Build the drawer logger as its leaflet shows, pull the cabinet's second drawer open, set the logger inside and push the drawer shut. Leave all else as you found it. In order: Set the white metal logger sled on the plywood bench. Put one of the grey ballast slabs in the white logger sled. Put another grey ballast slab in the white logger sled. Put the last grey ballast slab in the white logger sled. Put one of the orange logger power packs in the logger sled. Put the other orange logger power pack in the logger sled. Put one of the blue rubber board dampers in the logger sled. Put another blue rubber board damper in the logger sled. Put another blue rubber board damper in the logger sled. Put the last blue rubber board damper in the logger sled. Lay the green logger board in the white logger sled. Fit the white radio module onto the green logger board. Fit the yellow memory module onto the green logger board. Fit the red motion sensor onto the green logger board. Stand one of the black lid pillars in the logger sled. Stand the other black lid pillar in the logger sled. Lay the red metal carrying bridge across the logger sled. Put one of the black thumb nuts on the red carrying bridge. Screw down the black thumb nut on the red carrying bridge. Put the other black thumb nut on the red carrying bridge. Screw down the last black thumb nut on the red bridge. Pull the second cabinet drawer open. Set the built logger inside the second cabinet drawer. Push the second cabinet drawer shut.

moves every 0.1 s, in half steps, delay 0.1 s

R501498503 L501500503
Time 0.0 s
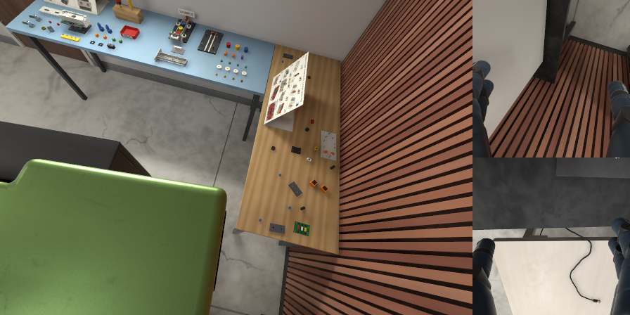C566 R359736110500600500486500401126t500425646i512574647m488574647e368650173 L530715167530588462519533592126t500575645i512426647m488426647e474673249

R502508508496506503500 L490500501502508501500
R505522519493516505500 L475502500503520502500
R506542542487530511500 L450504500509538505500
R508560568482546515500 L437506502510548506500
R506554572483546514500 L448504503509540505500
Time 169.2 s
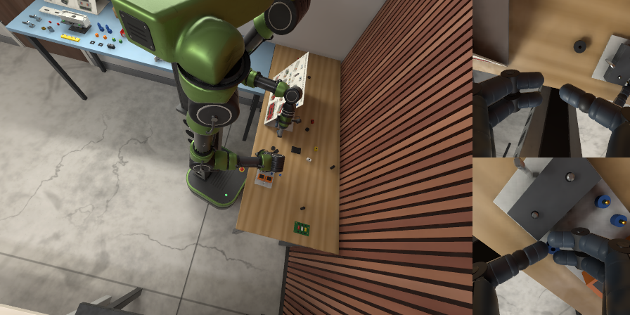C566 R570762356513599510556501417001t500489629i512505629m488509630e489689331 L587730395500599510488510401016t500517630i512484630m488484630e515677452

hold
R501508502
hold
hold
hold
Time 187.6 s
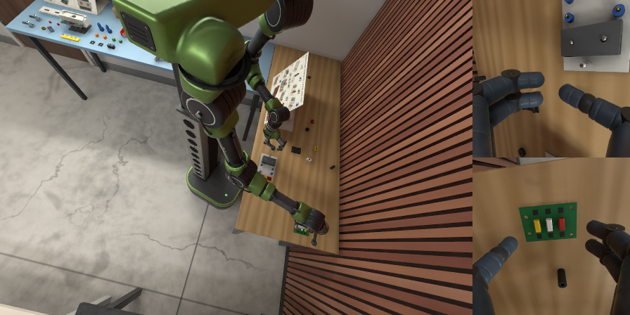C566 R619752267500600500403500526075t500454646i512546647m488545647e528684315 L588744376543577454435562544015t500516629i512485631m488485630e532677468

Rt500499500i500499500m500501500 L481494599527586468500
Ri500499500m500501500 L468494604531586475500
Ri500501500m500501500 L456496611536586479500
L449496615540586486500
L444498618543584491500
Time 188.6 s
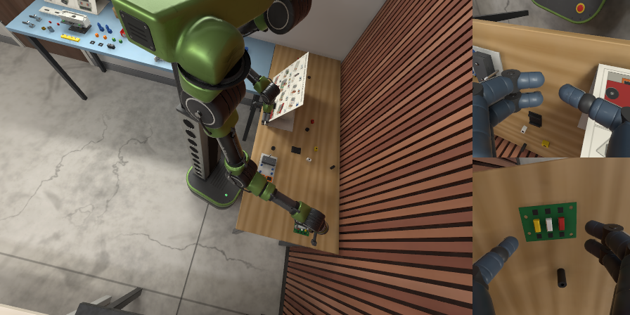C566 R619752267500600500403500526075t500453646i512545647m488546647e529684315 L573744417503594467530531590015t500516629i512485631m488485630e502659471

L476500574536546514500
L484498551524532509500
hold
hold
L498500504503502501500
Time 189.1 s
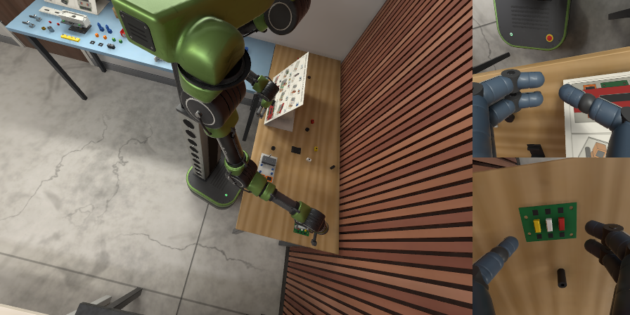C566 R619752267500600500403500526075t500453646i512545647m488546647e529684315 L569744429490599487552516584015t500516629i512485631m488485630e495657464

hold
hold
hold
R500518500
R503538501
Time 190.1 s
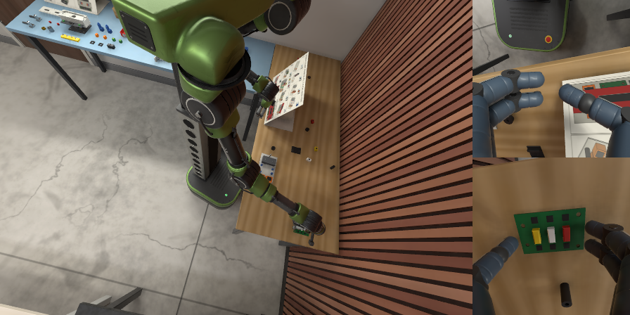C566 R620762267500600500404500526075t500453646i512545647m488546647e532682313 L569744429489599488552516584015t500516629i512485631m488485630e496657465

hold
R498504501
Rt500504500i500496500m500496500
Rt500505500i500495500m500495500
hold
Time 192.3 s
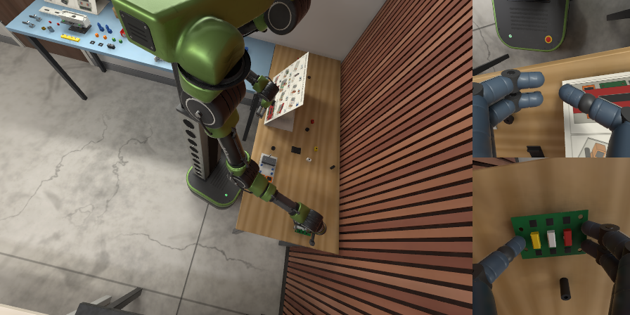C566 R620757267500600500404500527063t500462645i512541647m488541647e530683314 L569744429489599488552516584015t500516629i512485631m488485630e496657465

hold
hold
R480502509498492504500
R458506523497482506500
R423508543492466514500
R395508559490450518500
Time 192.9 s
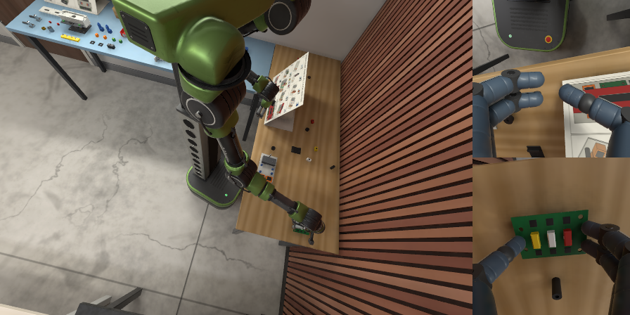C566 R615758270497600498402497519063t500462645i512541647m488541647e526685317 L569744429489599488552516584015t500516629i512485631m488485630e496657465

R380504568483434522500
R377500567478424522500
R391492559474418520500
R407484550472414516500
R428478542470412513500
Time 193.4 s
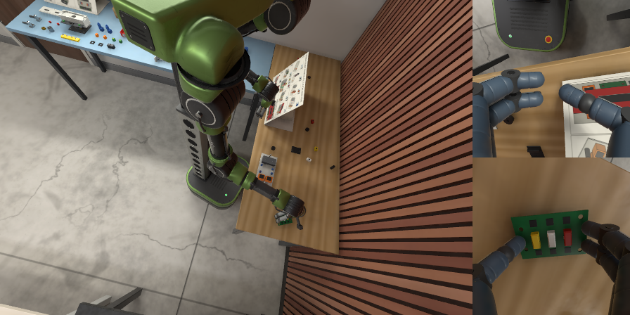C566 R594758281489598481404484476063t500462645i512541647m488541647e510689327 L568744430489599488552516584015t500516629i512485631m488485630e496657465

R444474535469412511500
R460472530467414508500
R472470531466414506500
R483468531465414504500
R492466530466414501500
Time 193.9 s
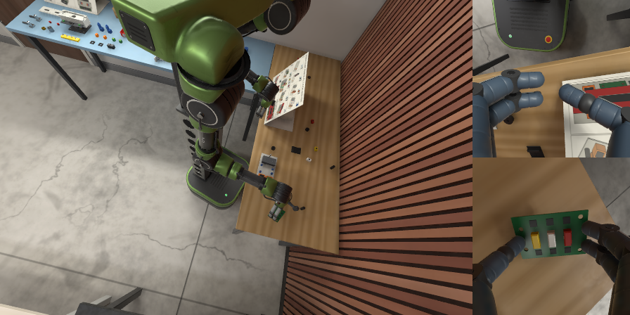C566 R584752287503590456435468431063t500462645i512541647m488541647e494689335 L568744430489599488552516584015t500516629i512485631m488485630e497657465

R500464532465414500500
R509464534465414500500
R515462538464414498500
R521462539466414497500
R524464544466414497500
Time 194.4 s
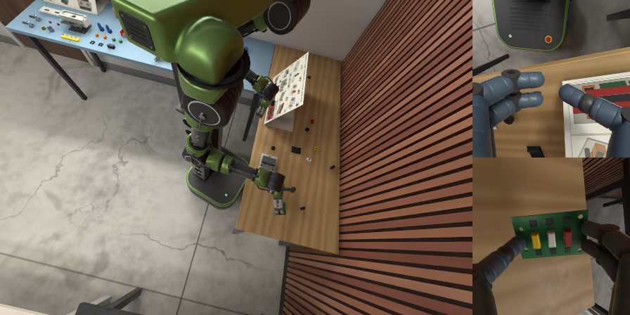C566 R586745294534577446483448416063t500462645i512541647m488541647e484688338 L568744430489599488552516584015t500516629i512485631m488485630e497657465

R527466549465414495500
R528470556465414495500
R528470560465414495500
R524472565465414495500
R521474567463414496500
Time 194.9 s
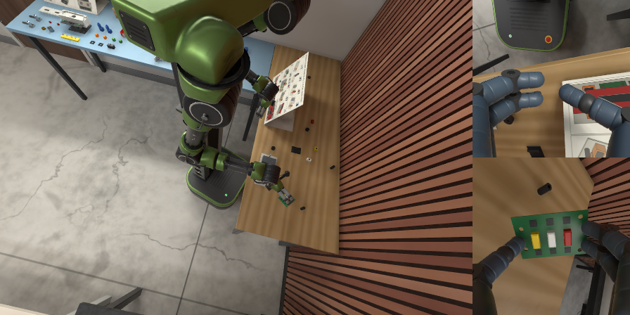C566 R592738305566563459527429435063t500462645i512541647m488541647e477686338 L568744430489599488552516584015t500516629i512485631m488485630e496657465

R516478572463414496500
R513480574462414494500
R509484576464414493500
R508486577465414495500
R503490577463416496500
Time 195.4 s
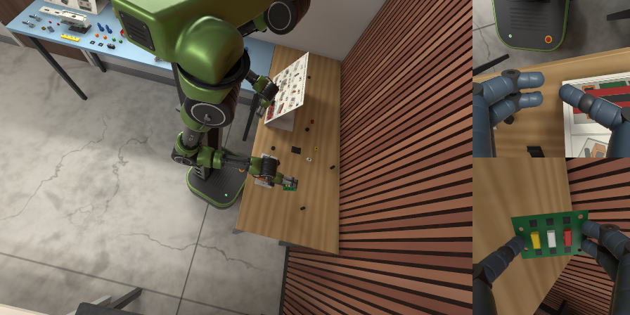C566 R595733320584553489551416480063t500462645i512541647m488541647e473685337 L568744430489599488552516584015t500516629i512485631m488485630e496657465

R499492577461416497500
R492496574461416497500
R489500572461414497500
R483506570461414497500
R478510569461416497500
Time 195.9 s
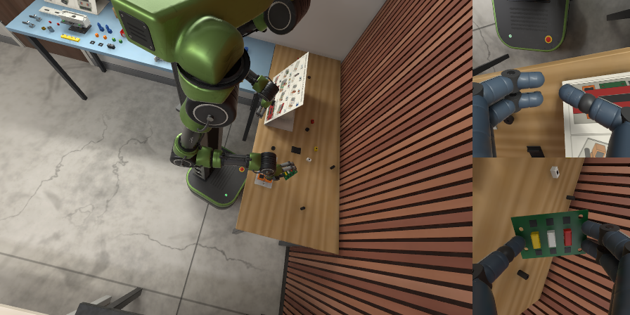C566 R594732337579554528543418538063t500462645i512541647m488541647e471685334 L568744430489599488552516584015t500516629i512485631m488485630e496657465

R473514565460416498500
R467516559459416496500
R466520552457416497500
R465522546458418499500
R466524536456418500500
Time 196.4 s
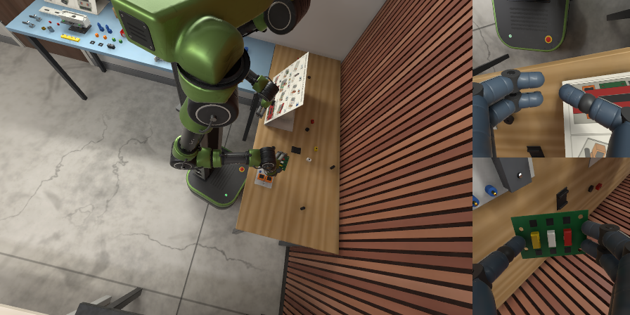C566 R587736350556565551507435575063t500462645i512541647m488541647e471685330 L568744430489599488552516584015t500516629i512485631m488485630e496657465

R468526528455420498500
R470528520453420500500
R472528516453420500500
R473528509452420501500
R477526504452420501500
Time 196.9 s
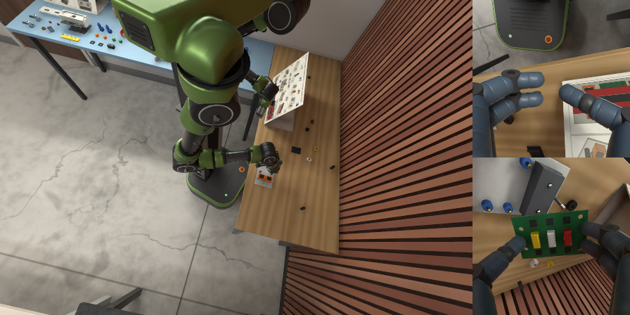C566 R581741354529580552465458584063t500462645i512541647m488541647e473685328 L568744430489599488552516584015t500516629i512485631m488485630e496657465

R480524498451422499500
R486522492449422500500
R489520485449422500500
R494516482447424501500
R500512479449428500500
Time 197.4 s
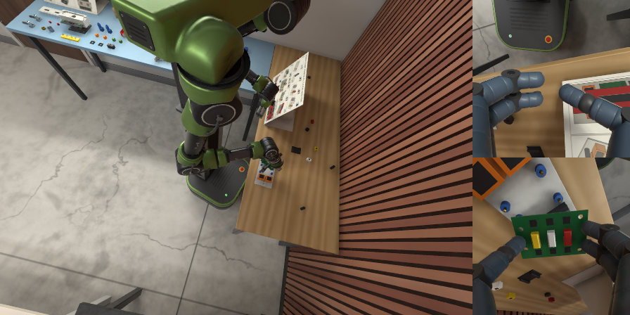C566 R577747353506595530423485563063t500462645i512541647m488541647e476686326 L568744430489599488552516584015t500516629i512485631m488485630e496657465

R503510482452434498500
R504512484461448497500
R504516486471462498500
R502512492483478498500
hold
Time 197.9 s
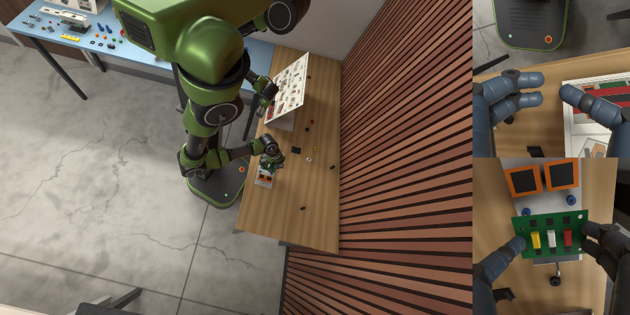C566 R577749349500600502405499530063t500462645i512541647m488541647e479687324 L568744430489599488552516584015t500516629i512485631m488485630e496657465

R501502497497496499500
hold
hold
hold
R498516497501500502500
R498530497499500503500
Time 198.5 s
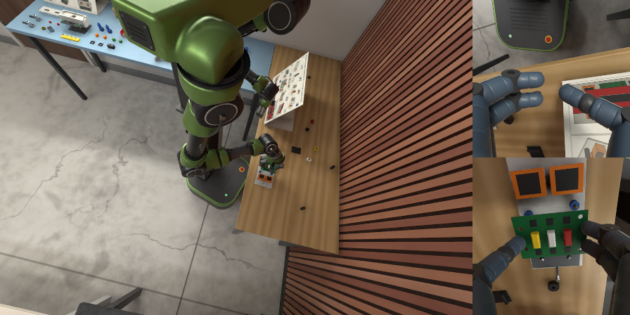C566 R577750348500600500404500528063t500462645i512541647m488541647e479687324 L568744430489599488552516584015t500516629i512485631m488485630e496657465

R498540497
R499540498
R499528498
hold
hold
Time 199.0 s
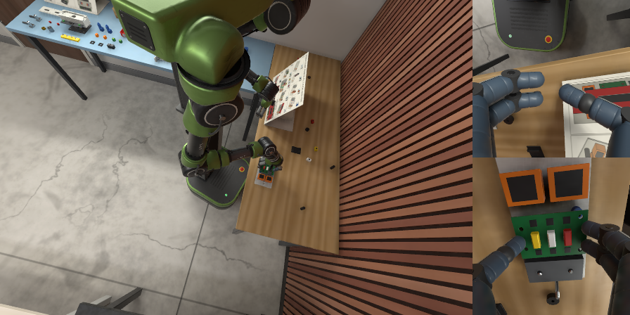C566 R577757348499600500404499528063t500462645i512541647m488541647e480687325 L568744430489599488552516584015t500516629i512485631m488485630e496657465

hold
hold
R500500500
hold
R502500499
hold
R502500499
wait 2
R501502502
R499506503
R499508503499500498500
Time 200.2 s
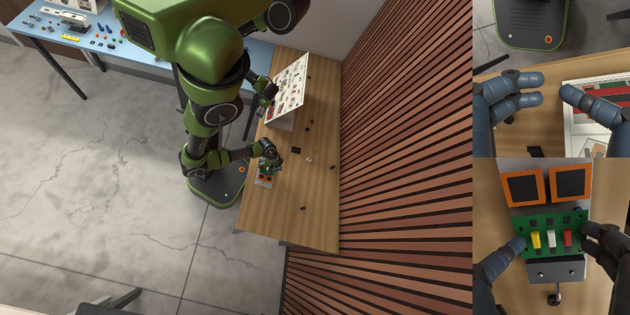C566 R577757348499600500404499528063t500462645i512541647m488541647e480687325 L568744430489599488552516584015t500516629i512485631m488485630e496657465

R500510500
R500510500
R500510500
R500508500
hold
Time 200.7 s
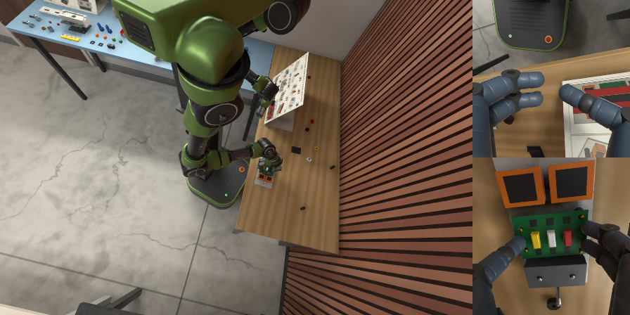C566 R577759348500600499404500528063t500462645i512541647m488542647e481687325 L568744430489599488552516584015t500516629i512485631m488485630e496657465

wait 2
R500502500
R500500500
Rt500516497i500486499m500486499
Rt500503500i500495500m500495500
Rt500494500i500502500m500502500
Rt500493500i500503500m500503500
Rt500492500
Rt500496500
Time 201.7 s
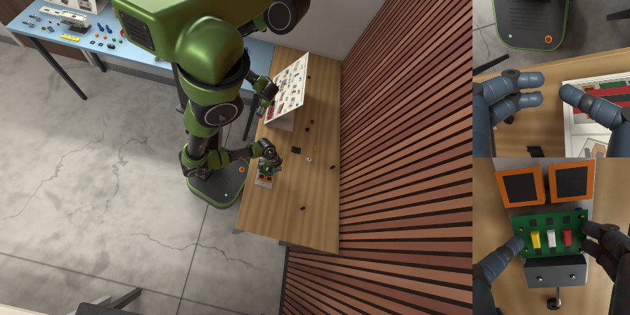C566 R577759348500600500404500528067t500458645i512542647m488542647e481687325 L568744430489599488552516584015t500516629i512485631m488485630e496657465

Rt500499500i500501500
R500498500
R500490500
R500478500
R500462500
R500450500
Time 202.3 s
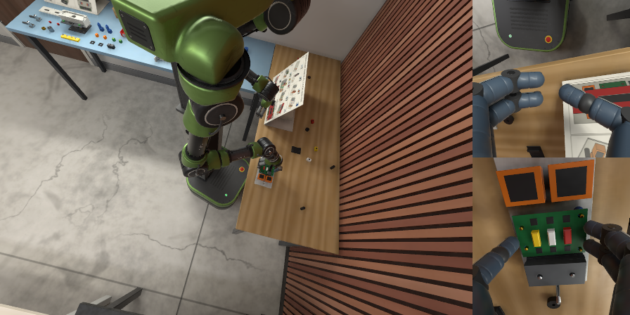C566 R577758348500600499404500528073t500454645i512544647m488544647e480687325 L568744430489599488552516584015t500516629i512485631m488485630e496657465

R500448500
R499454498
R501470497
R501484497
hold
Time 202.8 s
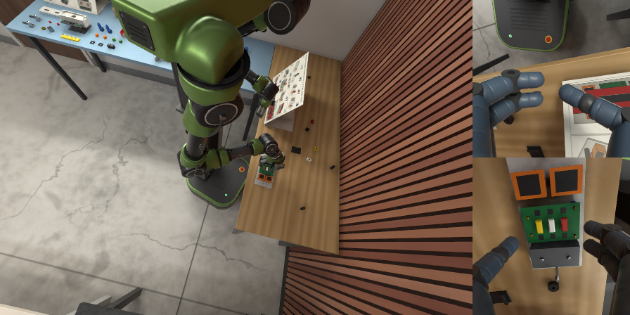C566 R577749348500600500404500528073t500454645i512544647m488544647e479687324 L568744430489599488552516584015t500516629i512485631m488485630e496657465

R500498500
hold
hold
R512486488501506497500t500509500i500492500m500492500
R527470475501516495500t500512500i500488500m500488500
R548448456506528490500t500512500i500488500m500488500
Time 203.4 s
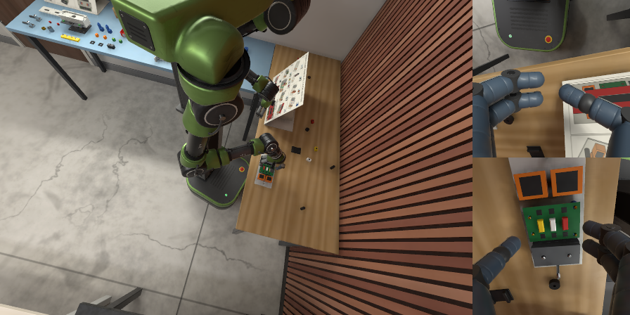C566 R579747346501600500405501530060t500461645i512538647m488538647e480687325 L568744430489599488552516584015t500516629i512485631m488485630e496657465

R561430439508538486500t500512500i500488500m500488500
R572414421508546482500t500503500i500498500m500498500
R574406408508552479500t500510497i500492498m500492498
R579404401508556479500t500502500i500498500m500498500
R582408394510556478500t500509498i500492498m500492498
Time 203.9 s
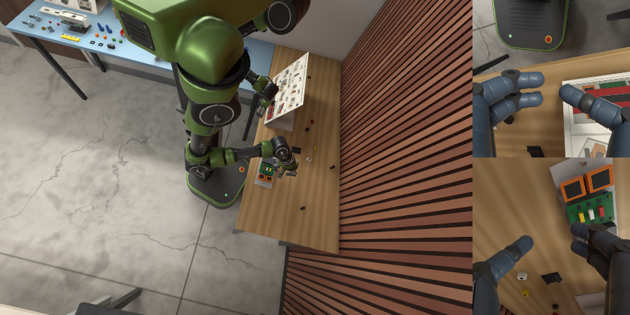C566 R593730331514599504419509558036t500474644i512527646m488527646e486688330 L568744430489599488552516584015t500516629i512485631m488485630e496657465

R588416393509556476500t500499502i500499501m500499501
R596424395511554475500t500504499i500496499m500496499
R610444408513550479500t500497501i500501501m500501501
R624466427514544480500
R634496468514532487500i500502501
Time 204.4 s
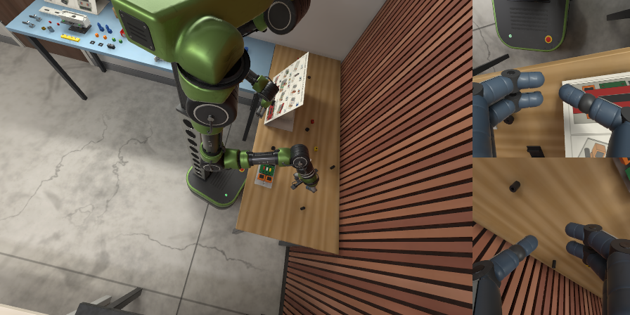C566 R614717312530595505447512584033t500475645i512525646m488525646e505689331 L568744430489599488552516584015t500516629i512485631m488485630e496657465

R636522511514518492500
R625542552513504499500
R612556580511494503500
R591564604510488506500
R573570622510484508500
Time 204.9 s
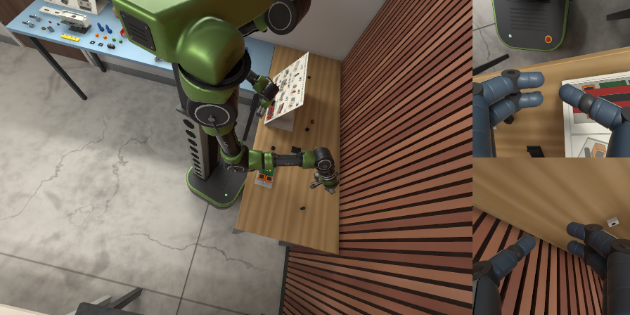C566 R639725321531594512452505587035t500474645i512525647m488525647e527686331 L569744430489599488552516584015t500516629i512485631m488485630e497657465

R553574634508480509500
R538576640506478510500
R524578644506478510500
R512578644507478512500
R500574634505478513500
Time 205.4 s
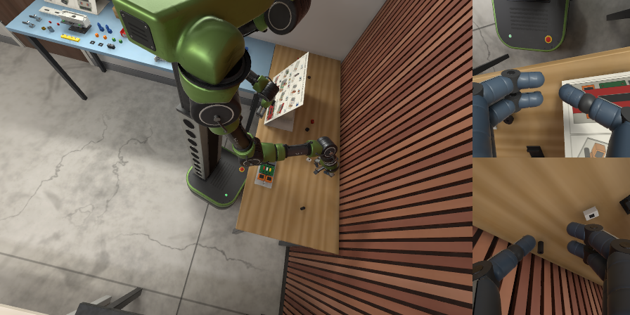C566 R647738346523595519441498581035t500474645i512525647m488525647e537682336 L569744430489599488552516584015t500516629i512485631m488485630e497657465

R491568619504480511500
R487558589502484508500
R489548560503490505500
R491532533
R495516515
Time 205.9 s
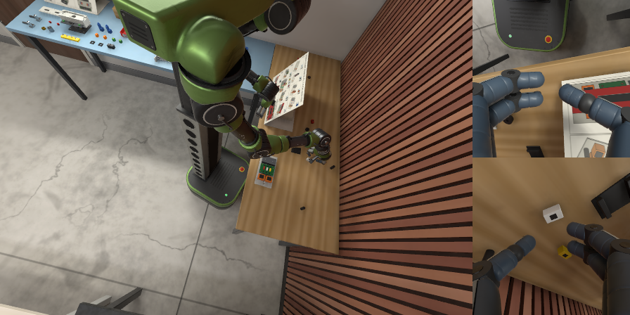C566 R646751366514596523433492573035t500474645i512525647m488525647e544678343 L569744430489599488552516584015t500516629i512485631m488485630e497657465

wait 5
R496498498
hold
R496498498
hold
hold
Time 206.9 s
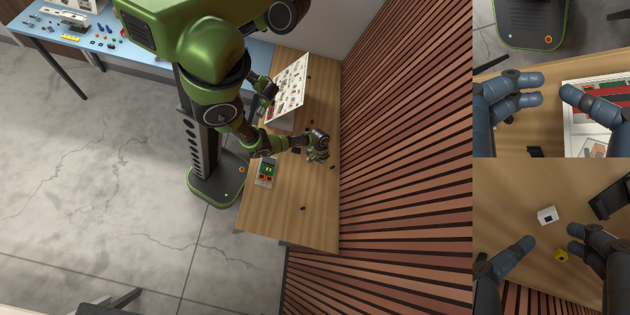C566 R645753367514596524432491573035t500474645i512525647m488525647e545678344 L569744430489599488552516584015t500516629i512485631m488485630e496657465

R498514501
R497530502499498498500
R498538504
R497540502
R498536501
R497532499
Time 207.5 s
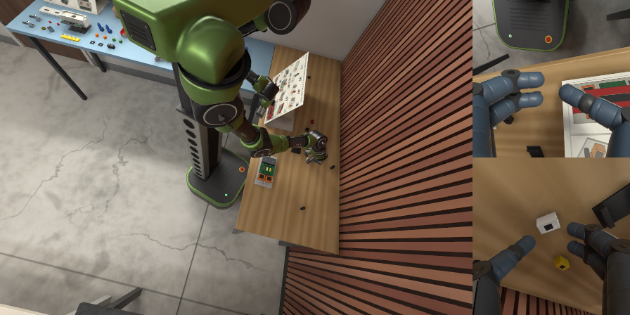C566 R645759367514596524432492573035t500474645i512525647m488525647e547676345 L569744430489599488552516584015t500516629i512485631m488485630e496657465

hold
R497510499
hold
Rt500504500i500495500m500496500
Rt500510500m500495500
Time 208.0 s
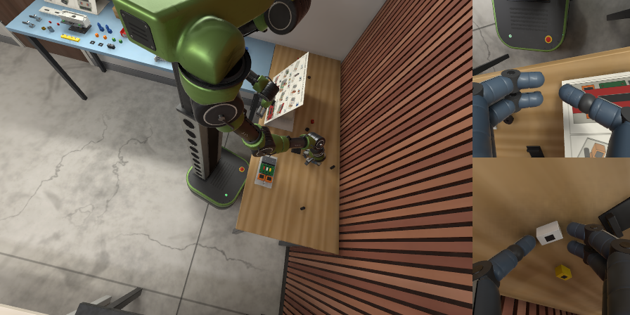C566 R645762367514596524432492573035t500474645i512525647m488525647e548676345 L569744430489599488552516584015t500516629i512485631m488485630e496657465

Rt500504500i500495500m500495500
Rt500505500i500495500m500495500
Rt500503500i500495500m500495500
Rt500501500i500499500m500499500
Rt500507497i500494497m500496498
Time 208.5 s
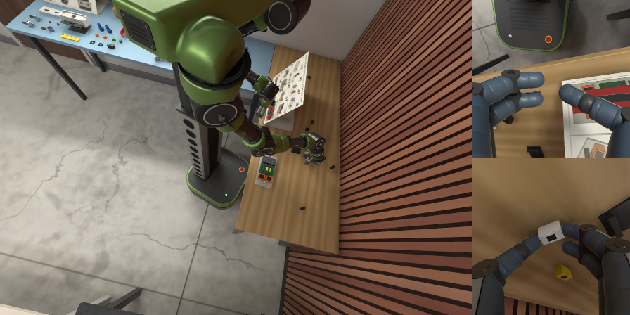C566 R645762367514596524432492573021t500481646i512520647m488518647e548676345 L569744430489599488552516584015t500516629i512485631m488485630e496657465

Rt500513494i500489495m500491496
Rt500516493i500486495m500490496
Ri500484495m500491497
Ri500482494
Rt500512496i500479493m500496499
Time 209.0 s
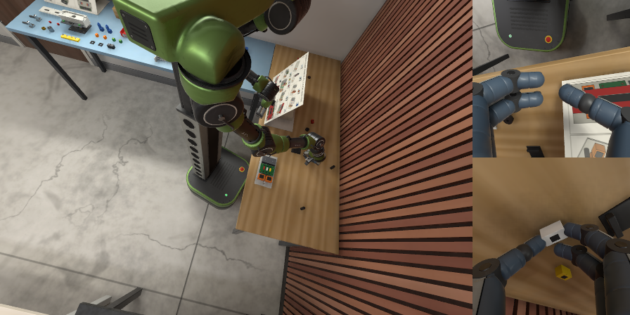C566 R645762367514596524432492573011t500486643i512522647m488508642e548676345 L569744430489599488552516584015t500516629i512485631m488485630e496657465

Rt500511496
Rt500510497i500480493m500499500
Rt500509497i500483494m500501501
R497494499t500508498i500484495m500503502
R499484498t500507498i500485495m500503501
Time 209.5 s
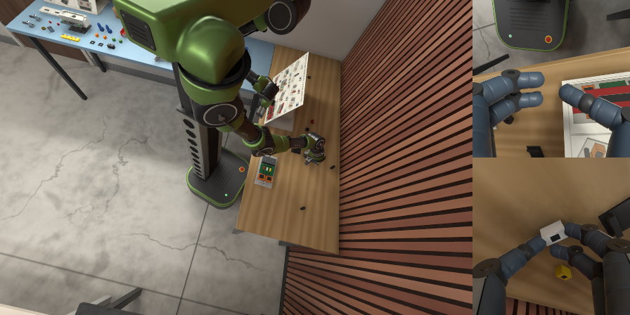C566 R645762367514596524432492573011t500486644i512522647m488506642e548676345 L569744430489599488552516584015t500516629i512485631m488485630e496657465

R499472498t500506498i500486495m500503501
R497460499t500505498i500487496m500503501
R497462499t500504499i500488496m500503501
Ri500486496
Rt500506498i500485495m500501500
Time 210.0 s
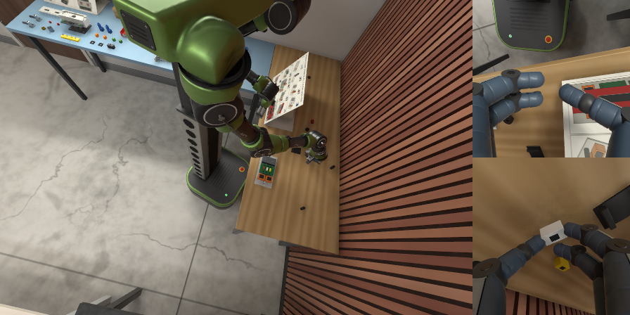C566 R645756367514596524432492573014t500484645i512521647m488510644e545677344 L569744430489599488552516584015t500516629i512485631m488485630e496657465

hold
R497498499
hold
R498496497500502500500
R504490486500512500500
R509480472501526502500
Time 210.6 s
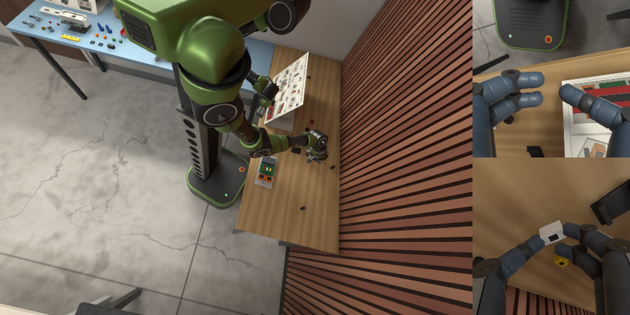C566 R645755367514596523432492573014t500484645i512520647m488510644e545677344 L569744430489599488552516584015t500516629i512485631m488485630e496657465

R517466453503546501500
R521454437503564501500
R521448425504578500500
R516448416505586501500
R508454414507590500500
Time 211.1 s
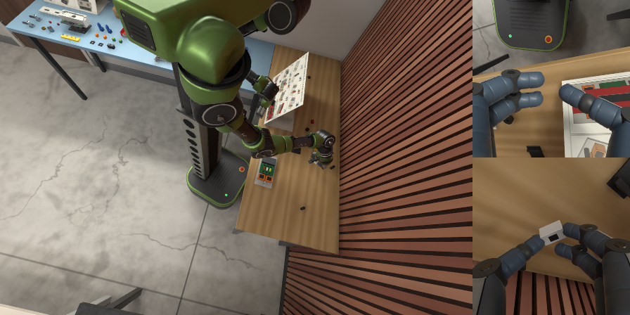C566 R649747355523596518470489595014t500484645i512520647m488510644e548676343 L569744430489599488552516584015t500516629i512485631m488485630e496657465

R502460416509592499500
R494470418511592498500
R486480420513592499500
R478490423515590498500
R471496427516590500500
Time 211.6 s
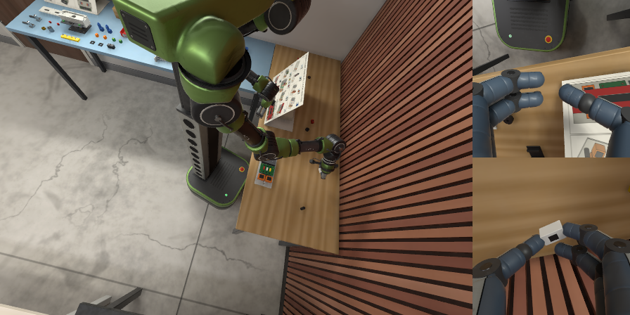C566 R649742340531594509526482595014t500484645i512520647m488510644e551674340 L569744430489599488552516584015t500516629i512485631m488485630e496657465

R461504430518590499500
R454510434521590500500
R450514442522590501500
R448516447523590500500
R445518453523588500500
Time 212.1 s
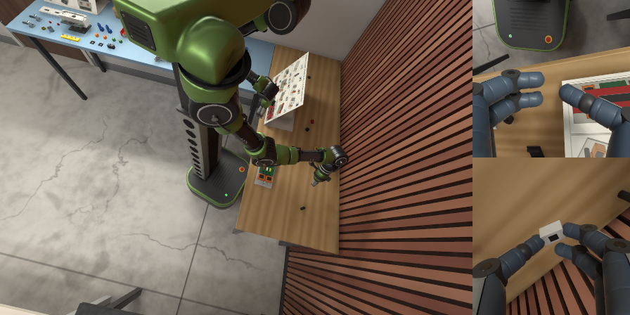C566 R640743325535593500579470553014t500484645i512520647m488510644e549676333 L569744430489599488552516584015t500516629i512485631m488485630e496657465

R440520461524588502500
R438520469524588502500
R436518475524588502500
R436514482523590500500
R436510489521590500500
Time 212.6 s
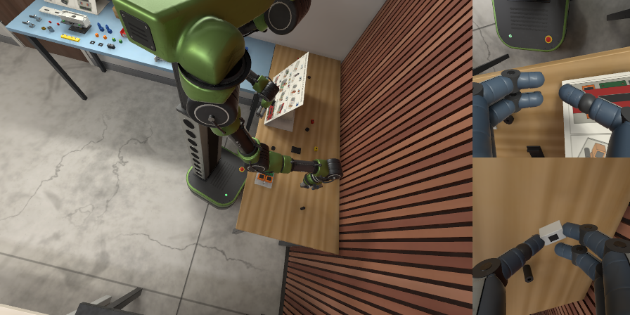C566 R629747319533594494594466492014t500484645i512520647m488510644e541680328 L569744430489599488552516584015t500516629i512485631m488485630e496657465

R434504495519590501500
R430500499517590502500
R430496506515592505500
R426494513513592506500
R425492523511592510500
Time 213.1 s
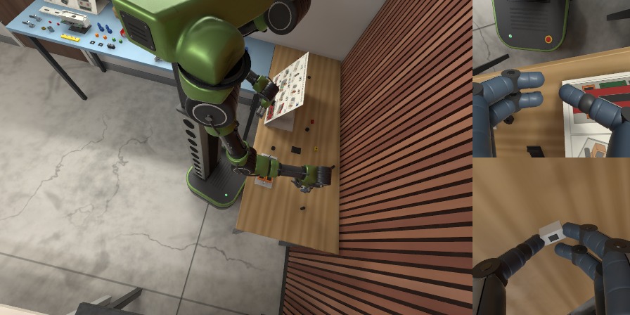C566 R617748318527595486574471439014t500484645i512520647m488510644e531684327 L569744430489599488552516584015t500516629i512485631m488485630e496657465

R422490529511590510500
R421490539510590513500
R418490546510590517500
R416494554512590521500
R415496561513590522500
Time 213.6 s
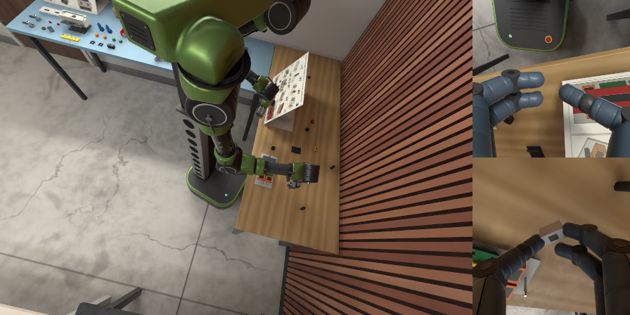C566 R599746326505598482519481404014t500484645i512520647m488510644e514688330 L569744430489599488552516584015t500516629i512485631m488485630e496657465

R412500572514588524500
R415502580515586526500
R418504581518582527500
R424506577520574526500
R437510562518560522500
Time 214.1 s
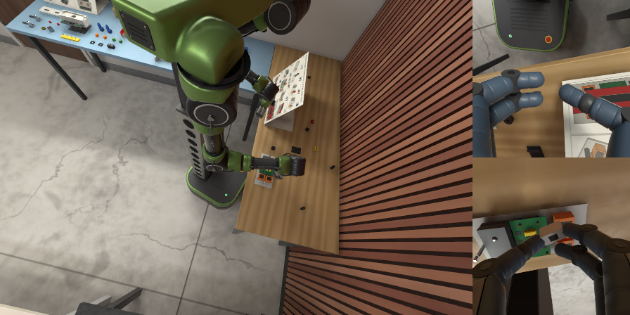C566 R583746340483598494469489406014t500484645i512520647m488510644e503689332 L568744430489599488552516584015t500516629i512485631m488485630e497657465

R454514548515544517500
R473512530509526511500
hold
hold
hold
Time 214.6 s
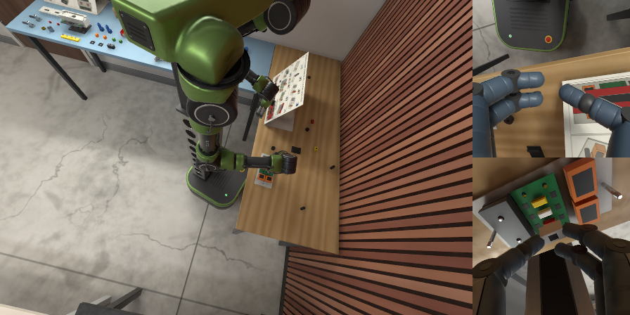C566 R576748348473596507447492415014t500484645i512520647m488510644e495689332 L568744430489599488552516584015t500516629i512485631m488485630e496657465

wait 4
R500500500
hold
hold
R505516504496502505500
R509530507493504509500
R509540507493502509500
R506538503t500506498
